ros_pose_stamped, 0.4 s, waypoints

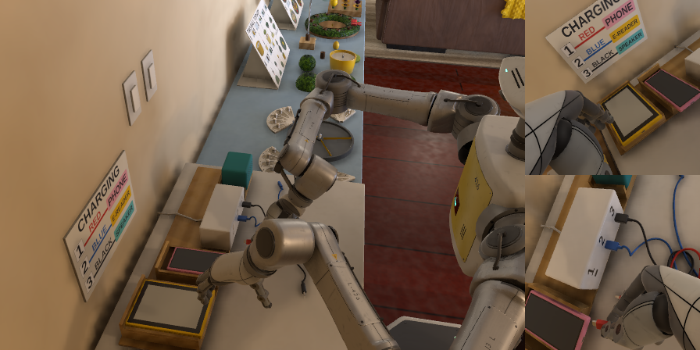R 613 64 899, 51 71 -49, 17 -64 -75, 0, tips 18 50 134, 17 68 135, 7 48 67, -11 47 60. L 602 320 1005, -9 -8 -99, -99 10 9, 104, tips 9 10 133, 25 -112 135, 7 -113 135, -11 -113 131. Base. Camera 461 921 1805, 12 -77 -63, -98 -17 2
right_pose: {position: {x: 0.6126, y: 0.0637, z: 0.8993}, orientation: {x: -0.862, y: 0.037, z: -0.279, w: 0.421}}
right_gripper: {position: 0.0000}
right_thumb: {thumb_x: 0.0184, thumb_y: 0.0496, thumb_z: 0.1336}
right_index: {index_x: 0.0165, index_y: 0.0681, index_z: 0.1354}
right_middle: {middle_x: 0.0067, middle_y: 0.0485, middle_z: 0.0674}
right_ring: {ring_x: -0.0107, ring_y: 0.0470, ring_z: 0.0599}
left_pose: {position: {x: 0.6022, y: 0.3199, z: 1.0049}, orientation: {x: 0.672, y: -0.738, z: -0.003, w: 0.060}}
left_gripper: {position: 0.1037}
left_thumb: {thumb_x: 0.0088, thumb_y: 0.0099, thumb_z: 0.1331}
left_index: {index_x: 0.0249, index_y: -0.1125, index_z: 0.1348}
left_middle: {middle_x: 0.0065, middle_y: -0.1126, middle_z: 0.1353}
left_ring: {ring_x: -0.0113, ring_y: -0.1132, ring_z: 0.1313}
base: {forward: 0.0000, left: 0.0000, turn_left: 0.000}

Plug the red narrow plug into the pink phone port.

right_pose: {position: {x: 0.6096, y: 0.0974, z: 0.9015}, orientation: {x: -0.800, y: 0.121, z: -0.260, w: 0.528}}
right_thumb: {thumb_x: 0.0205, thumb_y: 0.0709, thumb_z: 0.1235}
right_index: {index_x: 0.0206, index_y: 0.0449, index_z: 0.1262}
right_middle: {middle_x: 0.0066, middle_y: 0.0486, middle_z: 0.0674}
right_ring: {ring_x: -0.0107, ring_y: 0.0471, ring_z: 0.0599}
left_pose: {position: {x: 0.6019, y: 0.3200, z: 1.0050}, orientation: {x: 0.673, y: -0.738, z: -0.003, w: 0.060}}
